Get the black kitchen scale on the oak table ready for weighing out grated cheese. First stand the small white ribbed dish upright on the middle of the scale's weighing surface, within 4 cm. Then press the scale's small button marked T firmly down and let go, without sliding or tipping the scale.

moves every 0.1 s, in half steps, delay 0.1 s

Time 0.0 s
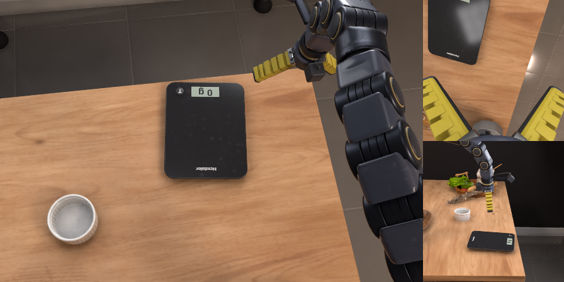C568 R545689359490599508598509518088e548619310

hold
R489504495501496502500
R470510489502490503500
R449518482506482505500
R429524474508474509496
R417530467510470510500
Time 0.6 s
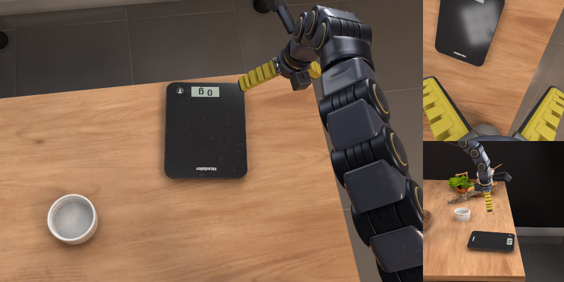C568 R537692355485598510595511528085e544619308

R411530466511466512490
R410532465511466512500
R409532466511468512489
R409534466511468512500
R407534464511466512489
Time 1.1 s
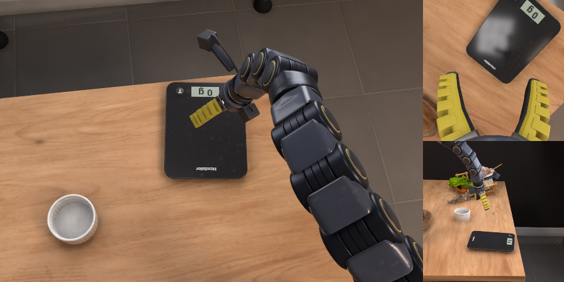C568 R512701346471595513580517557066e531621302

R410536465511466512500e460522491
R411534466511466512488
R410534467511466512500
R409536466511466512489
R410538467512468511500
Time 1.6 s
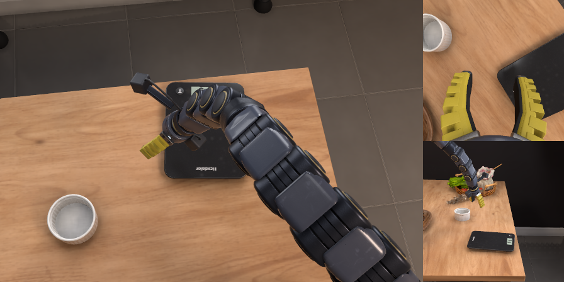C568 R487711336457589511556517581043e521628301

R411540466511468512496
R414542467511466512500
R415542468512466514500
R424542470511470512500
R436538474510474510500
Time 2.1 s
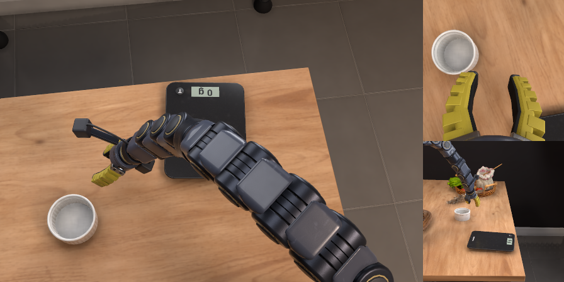C568 R463723327444583504526513596037e510639304

R449534482507480507500
R460524488505486507500
R477516491503490505500
R492508496
hold
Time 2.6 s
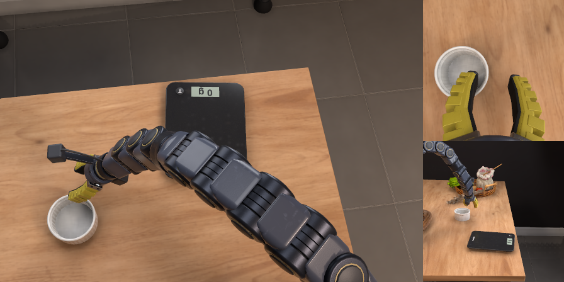C568 R453730323440580499510508599037e503648305

hold
R500502500
R495514493
R491528487e487524492
R491540487500498500500
R492548488
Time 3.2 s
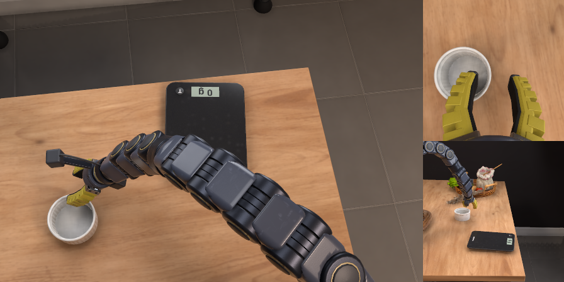C568 R452733321439580500510509599037e501651304

R494546492
R499538498
R500528500
R500520500
R500510500
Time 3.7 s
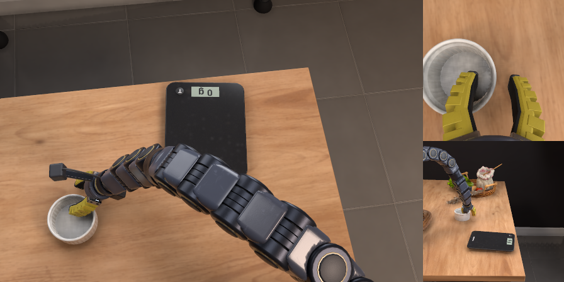C568 R451744319439580499510508599037e499661305

hold
hold
R500500500500500500463
hold
hold
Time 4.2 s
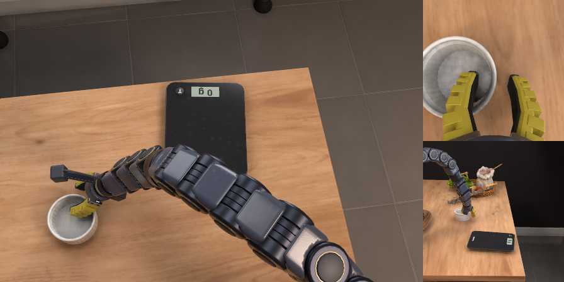C568 R451745319439580499510508599029e499662306

hold
hold
hold
R501486502500504500500
R505470504498508501500
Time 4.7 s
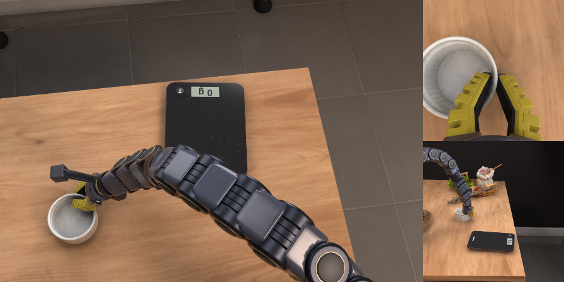C568 R451745320439580499510508599002e499662306

R517452510498512501500
R533442516500516500500
R555444528500520500500
R573456540500522500500
R586472548499524498500
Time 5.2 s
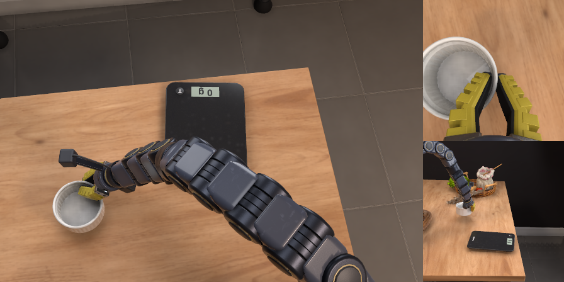C568 R458733324440579507522508597001e505650304

R587484549497526499500e560478527
R590490550498526501500e560486527
R588496551500524500500
R590500550500524500500
R592500549500524500500
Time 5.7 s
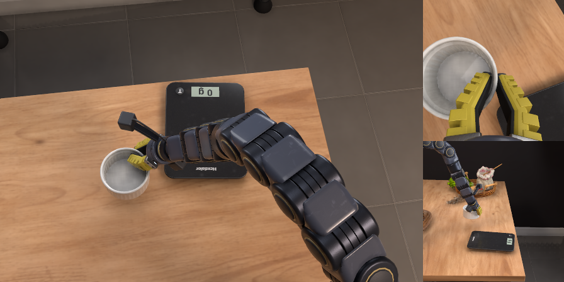C568 R482729337443580521544508589001e521643312

R590502550500524500500
R586506551500524500500
R580512547500524500500
R574516541500522500500
R560522534500518500500
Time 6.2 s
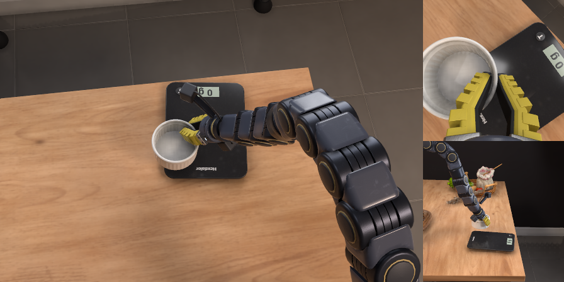C568 R506730351449580533563508577001e539644320

R547526526500514500500
R534524518500510500500
R522520511498508501500
R512510507
hold
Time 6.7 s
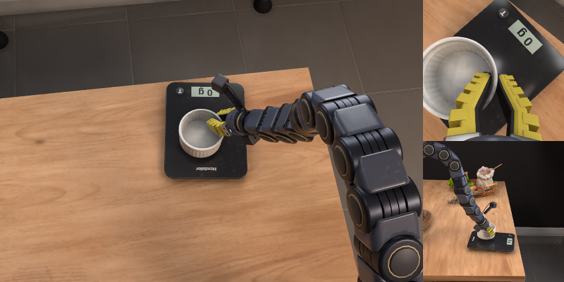C568 R518737358454580539573509568001e546650324

hold
hold
R500502500
R502504503
R506506505
R506508505
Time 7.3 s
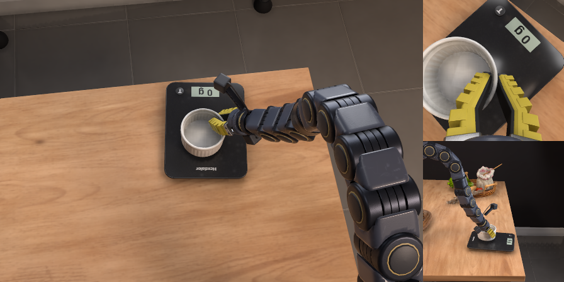C568 R518738358454580539573509568001e547651325

R506508505
R505508504
R501510502
R500510500
R500510500
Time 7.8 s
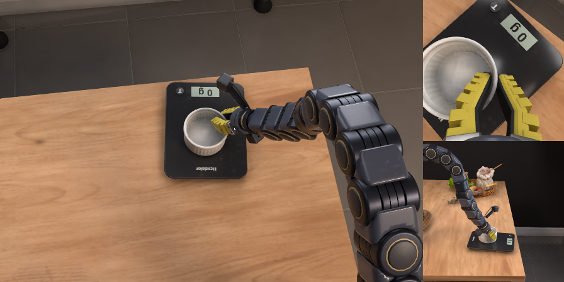C568 R520740360454580539573509568001e548653327

R500498500
hold
hold
R500500500
hold
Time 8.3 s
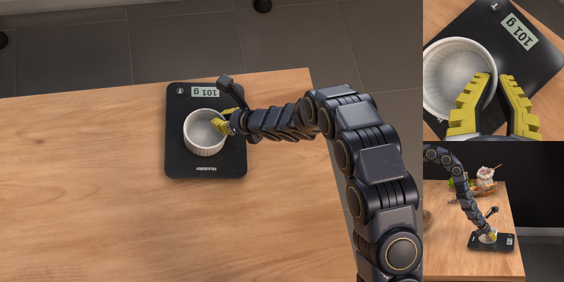C568 R519741360454580539573509568001e548653327

hold
R500500500500500500525
hold
hold
hold
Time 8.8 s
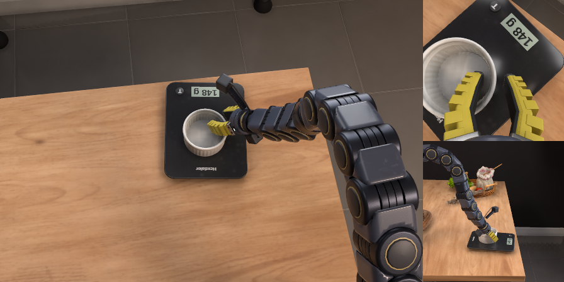C568 R519741360454580539573509568032e548653327

hold
hold
R500480500
R495460503501498502500
R479456519504488502500
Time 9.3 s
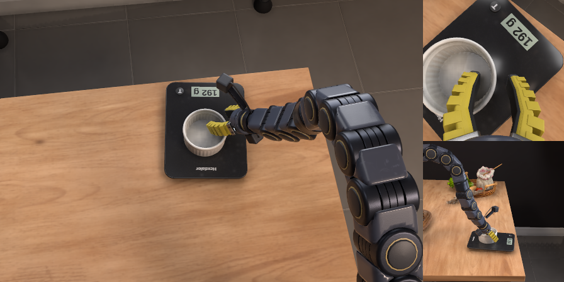C568 R519739360454580539573509568033e549652326

R464460537507478500500
R452480550509474499500
R445504557509472499483
R440518558507472500500
R441522555508472502468
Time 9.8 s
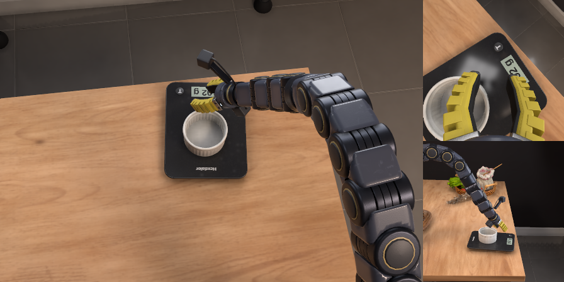C568 R509732370447578534558504581032e544651329

R454534543508476502500
R471542532507480503500
R485540517504486502500
R495534506
R501518502503498501500
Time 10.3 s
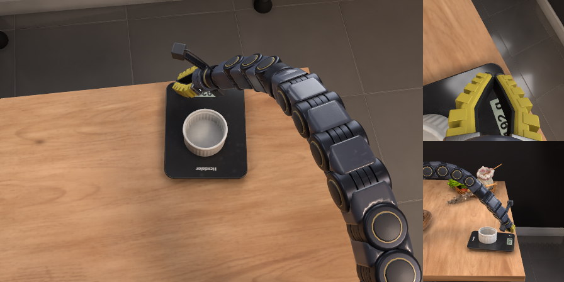C568 R498741380440575526540500592000e542667337

R502508499
hold
hold
hold
R497504499
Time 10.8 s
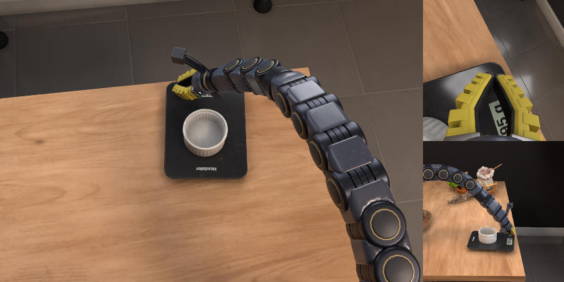C568 R498743380439575527539499592000e542669337

R496510498
R498512497
R500510500
R500508500
R500506500
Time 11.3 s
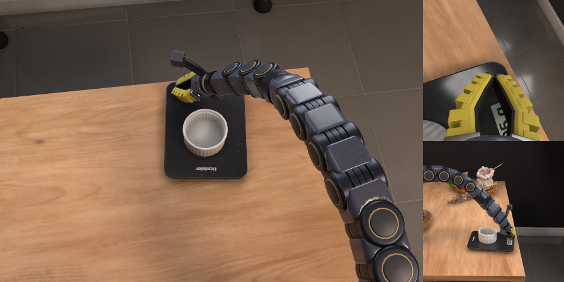C568 R498746380439575527539499592000e542671338

R500506500
R500508500
R500500500
hold
hold
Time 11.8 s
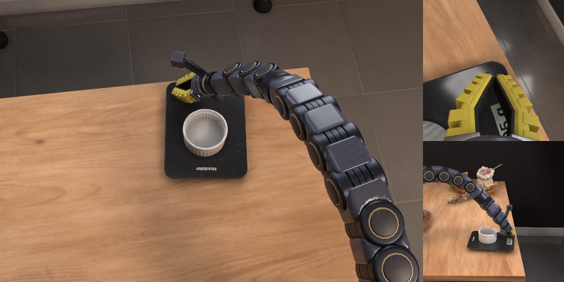C568 R498746380439575527539499592000e542671338

hold
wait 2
R500480500
R500458500
R502438499
R507426495497500499537
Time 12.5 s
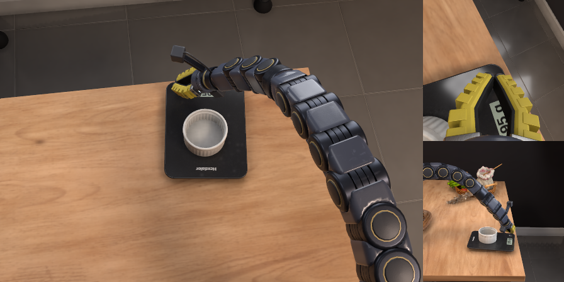C568 R498740380439575527539499592000e542667337

R513420494
R519426492500500500540
R520436491500500500540
R519448489500500500540
R517458493500500500540
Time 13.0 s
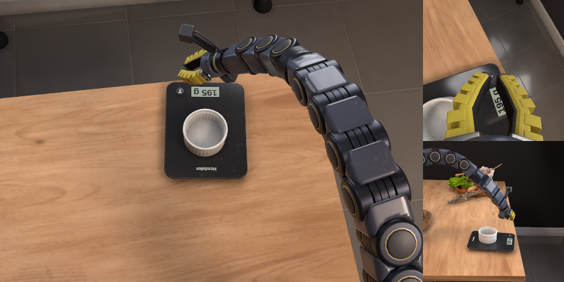C568 R502720378439575527540500592018e544649332

R513470494500500500540
R508484497500500500540
R502496499500500500525
hold
hold
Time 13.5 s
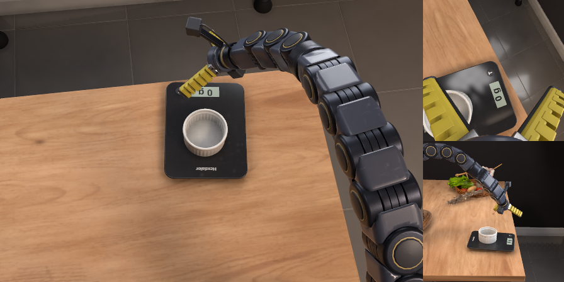C568 R504715377439575527540499592088e546643330

hold
hold
hold
hold
hold
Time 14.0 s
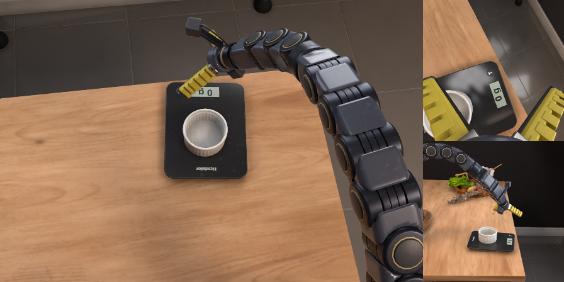C568 R504715377439575527540499592088e546643330

hold
hold
hold
hold
hold
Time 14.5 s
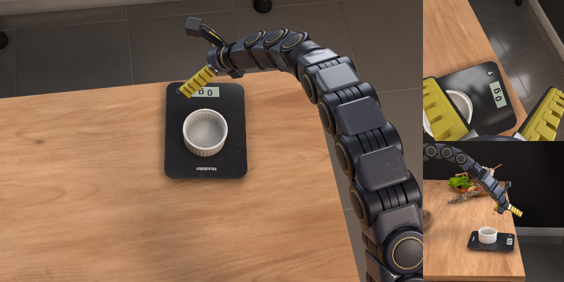C568 R504715377439575527540499592088e546643330

done
